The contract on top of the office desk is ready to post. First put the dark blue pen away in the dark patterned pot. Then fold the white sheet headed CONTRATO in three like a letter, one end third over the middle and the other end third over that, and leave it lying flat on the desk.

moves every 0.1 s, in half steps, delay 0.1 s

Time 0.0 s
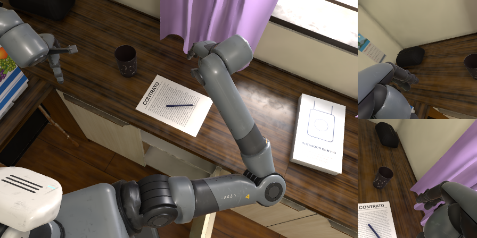C563 R522674375500600499468501595096t517487622i529606624m506607625r482607621e563683290 L416672376500600500532500405096t517513622i529394623m506393625r482393621e350639307

hold
Rm500498500
Rm500481499r501490501
Rm500456486r504458495
Ri500499500m500444464r505436468
Rm500456457r504447448
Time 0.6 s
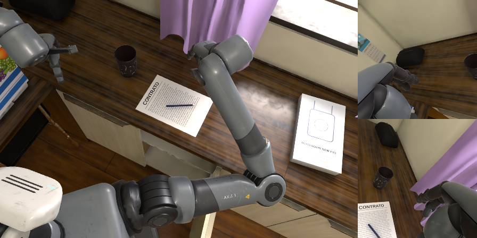C563 R522674375500600499468501595087t517487622i529606624m506575618r484580621e563683290 L417672376500600500532500405096t517513622i529394623m506393625r482393621e350639307

Rm500480467r501474453
Rr500496474
Rm500498493r500500492
Ri500499501m500499496r500500497
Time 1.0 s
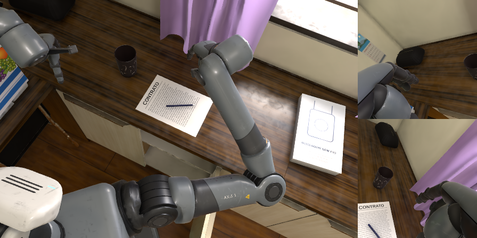C563 R522674375500600499468501595071t517487622i529605624m506544578r487540568e563683290 L417672376500600500532500405096t517513622i529394623m506393625r482393621e350639307

R500526506500502500500t500505501i499495501m500500497
R502564518500506500500t500505502i499494502
R504590524500508500500t500510502i499492501
R503596527500510500500t500509501i499494500
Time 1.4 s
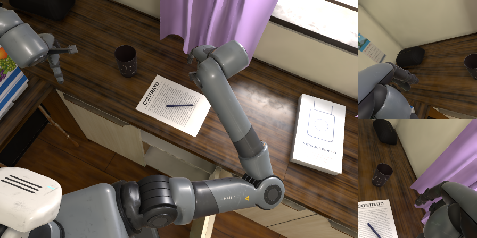C563 R523686378500600499471501596063t517492623i528599625m506544575r487540567e562687287 L416672376500600500532500405096t517513622i529394623m506393625r482393621e350639307

R503598527500510500500t500511499i499490498
R503596527502508499500t500509496i499492497e498518475
R503596527502508499500t500511501i499489501m500500498r500500499e498512482
R505596526502510499500t500501499i500497497m500500499r500500499e497512486
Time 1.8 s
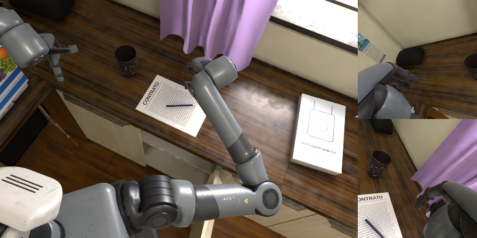C563 R523705383500600499477501597045t517504622i527588623m506544575r487540567e562690284 L416672376500600500532500405096t517513622i529394623m506393625r482393621e350639307

R505596526502510499500t500503494i500494490r500501500
R503598527500510500500t500509485i500492485m500500501r500500501
R503596527500508500500t500509486i499491488
R503596527502508499500t500509490i499490494
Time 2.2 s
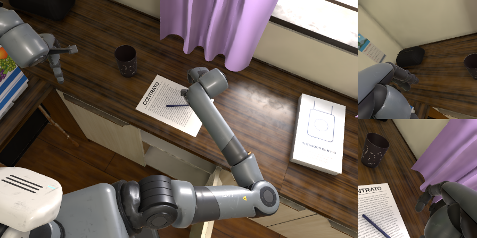C563 R524729390500600499485501599029t517515611i527577611m506544575r487540567e560694283 L417672376500600500532500405096t517513622i529394623m506393625r482393621e350639307

R503596527502510499500t500509496i499490498
R503596527503510501500t500506499i500495500
R503596527503510501500i500496500
R503596527502510499500
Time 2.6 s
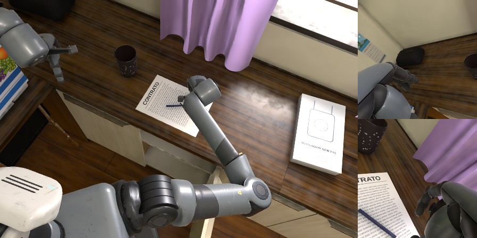C563 R525747395500600499491501600018t517522607i526569609m506544575r487540567e558699285 L417672376500600500532500405096t517513622i529394623m506393625r482393621e350639307

R503596528502508499500t500501500
R503596527502508499500t500502500
R502570518502506499500t500502500i500499500
R501530508t500504499i499495498m500500499r500500498
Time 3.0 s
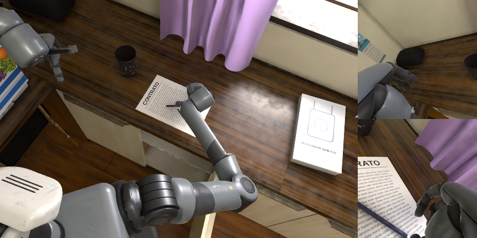C563 R526769401500600500497500600015t517524608i526567609m506544575r487540567e551710290 L417672377500600500532500405096t517513622i529394623m506393625r482393621e350639307

R501504502500502500500t500501500i500500501m500499500r500500499
R500498500500502500500i500501500
Rm500500501r500500501
R500510500 L500500500
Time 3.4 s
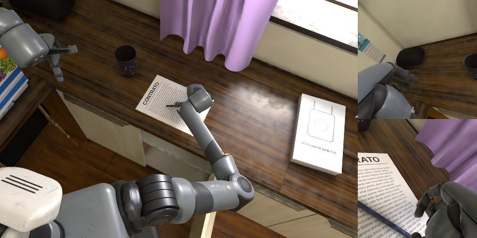C563 R525769401500600500498500600013t517525608i526567609m506543575r487540566e550711291 L416672376500600500532500405096t517513622i529394623m506393625r482393621e350639307

R498526501
R498536501
R498538501500502500500
R496532499
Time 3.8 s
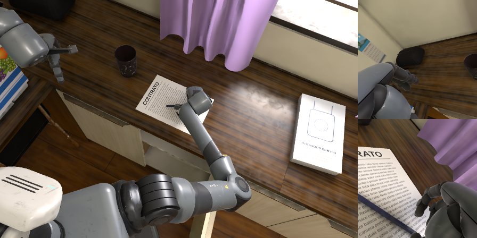C563 R525776401500600500499500600014t517525608i526567609m506544575r487540567e548714291 L417672376500600500532500405096t517513622i529394623m506393625r482393621e350639307

R497522499
R500514500
R502512499
R500510500
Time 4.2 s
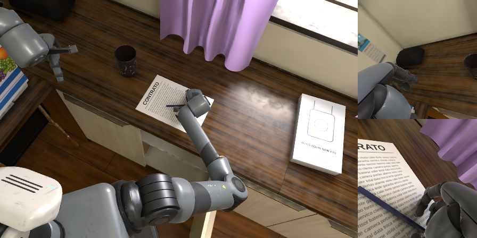C563 R525780401500600500499500600014t517525608i526567609m506544575r487540567e547715291 L416672376500600500532500405096t517513622i529394623m506393625r482393621e350639307

hold
hold
Ri500500501
hold
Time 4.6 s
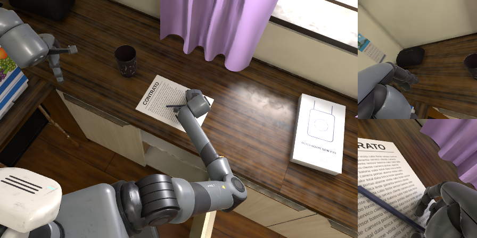C563 R525780401500600500499500600014t517525607i526567608m506544575r487540567e546716291 L416672376500600500532500405096t517513622i529394623m506393625r482393621e350639307

Rt500500501
R499504498
R499500498t500501500
Rt500505500i500495500
R502500499
Ri500495500
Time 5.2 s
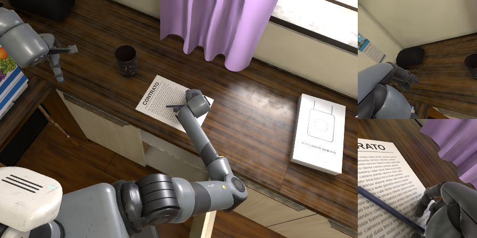C563 R525780401500600500499500600009t517528608i525564609m506544575r487540567e547716291 L416672376500600500532500405096t517513622i529394623m506393625r482393621e350639307

Ri499495500
Rt500501500i500495500
Rt500502500i500495500
Rt500502500i500495500
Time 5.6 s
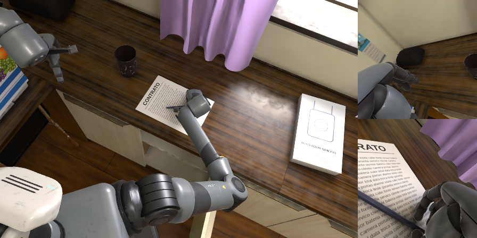C563 R525780401500600500499500600004t517531608i525558609m506544575r487540567e547716291 L416672376500600500532500405096t517513622i529394623m506393625r482393621e350639307

Rt500503500i500495500
Rt500504500i500495500
Rt500504500i500495500
R500500500t500501499i500498499m500500499
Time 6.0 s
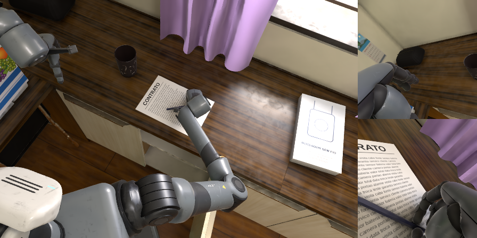C563 R525780401500600500499500600000t517533608i524553610m506544575r487540567e547716291 L416672376500600500532500405096t517513622i529394623m506393625r482393621e350639307

Rt501504498i500496497m500500497r500500498
Rt501505498i500495497r500500497
Rm500500497
R498494501m500500497r500500497
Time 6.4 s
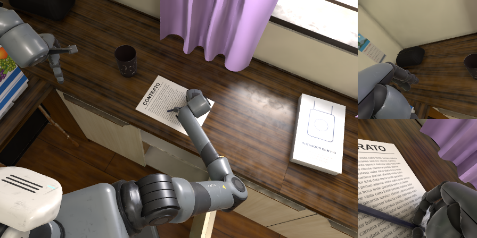C563 R525780401500600500499500600000t517534608i524552609m506544572r487540564e547716291 L417672376500600500532500405096t517513622i529394623m506393625r482393621e350639307

R497488499m500500497r500500497
R500482500m500500497
R502480499m500500497r500500497
R502472499500492500500
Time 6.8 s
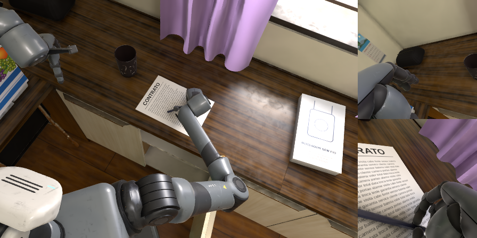C563 R525777401500600500499500600000t517534608i524552609m506544569r487540561e548714291 L417672376500600500532500405096t517513622i529394623m506393625r482393621e350639307

R500460500500478500500m500500497r500501498
R500452500500470500500e537444510
R498448501500468500500
R500462500500476500500r500501498
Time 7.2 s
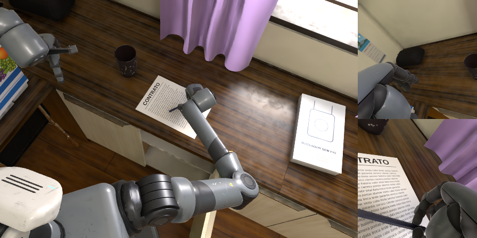C563 R525769401500600500482500598000t517534608i524552609m506544566r487541559e553707292 L417672376500600500532500405096t517513622i529394623m506393625r482393621e350639307

R501482502
R500498500
hold
R500500500
R485484512501492497500
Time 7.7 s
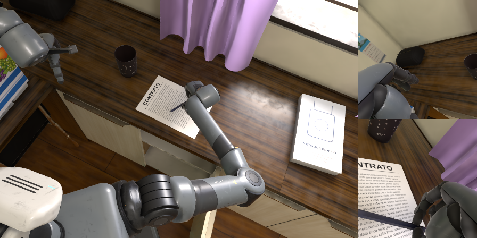C563 R525765401500600500475500597000t517534608i524552609m506544566r487542558e556702293 L416672376500600500532500405096t517513622i529394623m506393625r482393621e350639307

R463460528504480494500
R448444539508474493500
R444440540510474492500
R444442540509474490500
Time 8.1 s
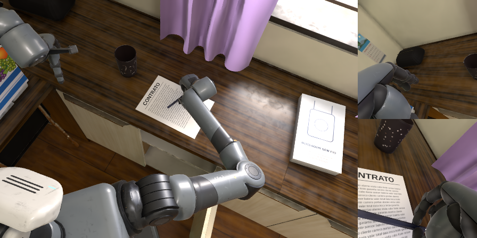C563 R518758407503600504463498593000t517534608i524552609m506544566r487542558e555699299 L417672376500600500532500405096t517513622i529394623m506393625r482393621e350639307

R446442540511472490500
R446444540512474492500
R445446538514474491500
R445448538516474490500
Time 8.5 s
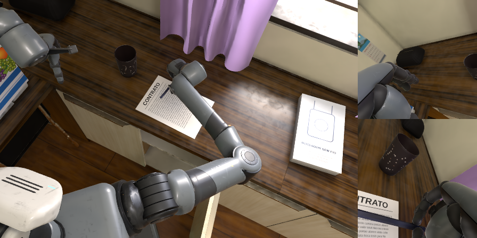C563 R505744417510598515443494582000t517534608i524552609m506544566r487542558e552695311 L417672376500600500532500405096t517513622i529394623m506393625r482393621e350639307

R446450540518476492500
R446452540520478491500
R447456537520478491500
R447458537523478492500
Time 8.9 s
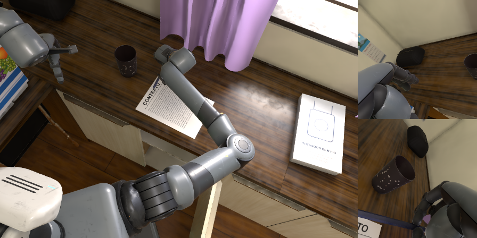C563 R495734426513595528430489571000t517534608i524552609m506544566r487542557e549695318 L417672376500600500532500405096t517513622i529394623m506393625r482393621e350639307

R445460538525480492500
R447464537525482493500
R447468537525484493500
R447472537527484493500
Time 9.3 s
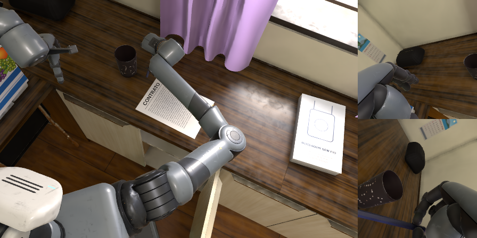C563 R483726435514588546419483556000t517534608i524552609m506544566r487542557e543696325 L416672376500600500532500405096t517513622i529394623m506393625r482393621e350639307

R447474537530486494500
R447478537532488495500
R447482537532488495500
R448486539534490495500
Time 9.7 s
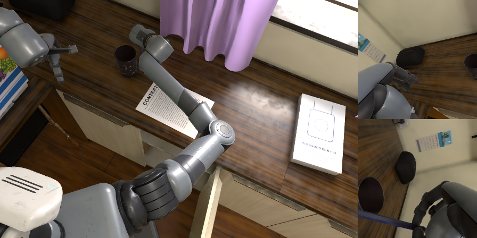C563 R470719445512573567412476541000t517534608i524552609m506544566r487542557e534701331 L416672376500600500532500405096t517513622i529394623m506393625r482393621e350639307

R448492539536492494500
R447496537537494496500
R447498537537496496500
R462502526528498497500
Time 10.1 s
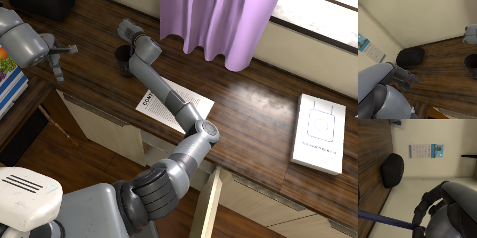C563 R460716454510555583409471530000t517534608i524552609m506544566r487542557e525707333 L417672376500600500532500405096t517513622i529394623m506393625r482393621e350639307

R482502510
hold
hold
hold
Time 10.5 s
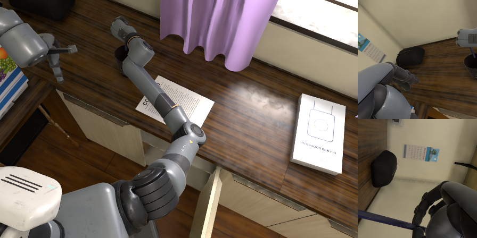C563 R455716458510544589408469526000t517534608i524552609m506544566r487542557e517712334 L416672376500600500532500405096t517513622i529394623m506393625r482393621e350639307

hold
R500530494
R500558487
R499570485
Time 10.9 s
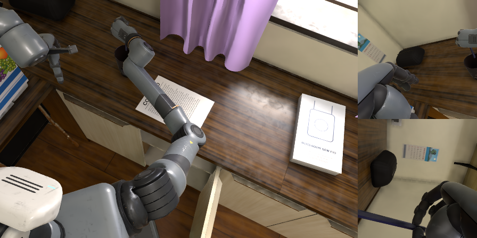C563 R455721457510544589408469526000t517534608i524552609m506544566r487542557e516716331 L416672376500600500532500405096t517513622i529394623m506393625r482393621e350639307

R500566487
R499566485
R497566486
R497558492
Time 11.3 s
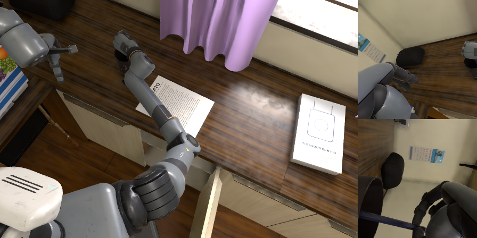C563 R455735454510544589408469525000t517534608i524552609m506544566r487542557e511723326 L416672376500600500532500405096t517513622i529394623m506393625r482393621e350639307

R501546497t501503499i500497498
R499526498t500501499i500499499
R499508498t500499500i500501500
R500500500t500499500i500501500
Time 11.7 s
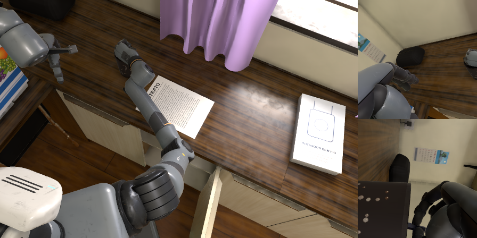C563 R455743453510544589408469526000t517534608i524552609m506544566r487542557e508725324 L416672376500600500532500405096t517513622i529394623m506393625r482393621e350639307

Rt500498500i500502500
Rt500497500i500503500
Rt501494500i501509500m500500503r500499503
Rt500492501i501511500m500500506r500499505
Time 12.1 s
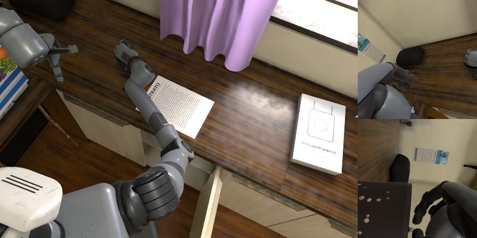C563 R455743453510544589408469526001t516532608i525554609m506544566r487542557e508725324 L416672376500600500532500405096t517513622i529394623m506393625r482393621e350639307

Rt501496500m500500506r500499505
Rt500499500m500500506r500499506
hold
Rr500500503
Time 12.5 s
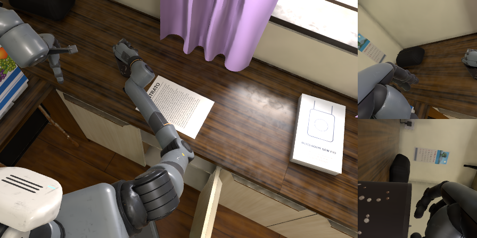C563 R455743453510544589408469526012t517526608i526565609m506544573r487540564e508725324 L416672376500600500532500405096t517513622i529394623m506393625r482393621e350639307

Rm500500501
Rr500500501
hold
hold
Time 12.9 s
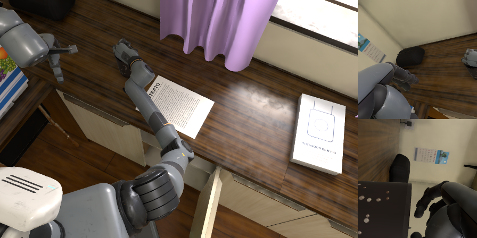C563 R455743453510544589408469526012t517527608i526565609m506544575r487540566e508725324 L416672376500600500532500405096t517513622i529394623m506393625r482393621e350639307

hold
hold
R500470500t500499500i500501500
R500442500t500498500i500502500
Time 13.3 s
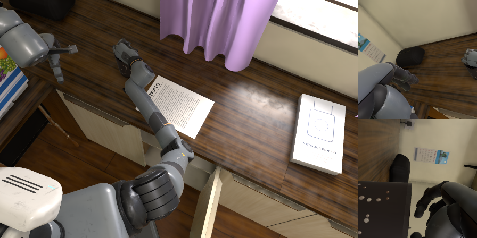C563 R455743453510544589408469526012t517527608i526565609m506544575r487540567e509724325 L416672376500600500532500405096t517513622i529394623m506393625r482393621e350639307

R499430498
R499436498
R500458500
hold
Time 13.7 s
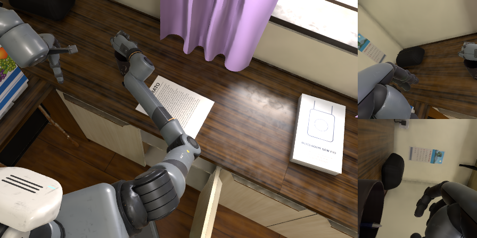C563 R455730453510544589408469526014t517525608i526567609m506544575r487540567e514721327 L417672376500600500532500405096t517513622i529394623m506393625r482393621e350639307

hold
hold
hold
R511502501498502501500
R538510500491508503500e509504489
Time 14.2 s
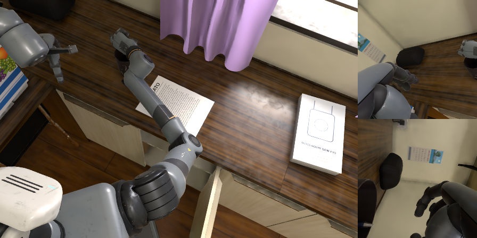C563 R455728453510544589408469526014t517525608i526567609m506544575r487540567e515720328 L416672376500600500532500405096t517513622i529394623m506393625r482393621e350639307

R575522497482516508500e521506480
R611532489474522511500e535506471
R638540476467526514500e546506463
R651542459459526516500e556502453
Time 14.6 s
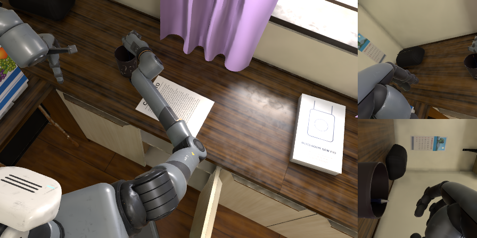C563 R474734451518559579415468542014t517525608i526567609m506544575r487540567e522721321 L416672376500600499532500405096t517513622i529394623m506393625r482393621e350639307

R652538439453524516500e560498448
R643528419451518517500e563492442
R628514399453508516500e565486437
R617498386455498511500e565480436
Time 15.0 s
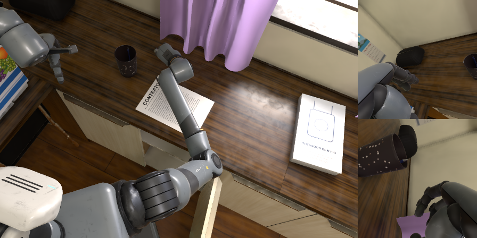C563 R506743434518584552427476564014t517525608i526567609m506544575r487540567e536720308 L417672376500600499532500405096t517513622i529394623m506393625r482393621e350639307

R607484381459488504500e561474439
R588470381464480500500e556468443
R565458387472474497500e548464450
R543454398478472497500
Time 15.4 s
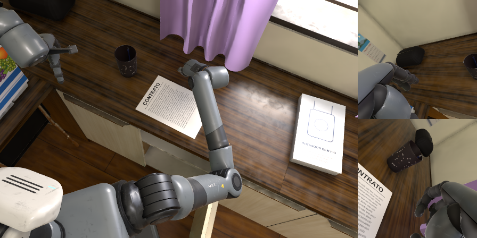C563 R525740411512594531422490562014t517525608i526567609m506544575r487540567e545715297 L417672376500600500532500405096t517513622i529394623m506393625r482393621e350639307

R528458414482474498500
R518468437485478499500
R510480463489486498500
R503492484
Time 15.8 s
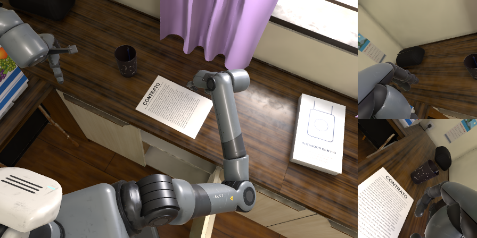C563 R532731390509598520411499546014t517525608i526567609m506544575r487540567e552709288 L416672376500600500532500405096t517513622i529394623m506393625r482393621e350639307

R501498496498498501500
hold
hold
Rt501501500i500502500
